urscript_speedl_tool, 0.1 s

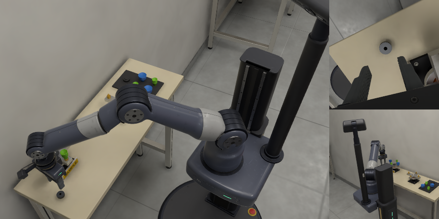R -394 1105 641, 1 100 0, -82 1 57, 46. Base. Camera 2062, 0 74 67, 100 0 0

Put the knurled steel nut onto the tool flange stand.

speedl(in_tool([0.007, -0.001, 0.145, -0.02, -0.05, -0.58]), a=5)
rq_move(149)
set_base([0.000, 0.000, 0.00])
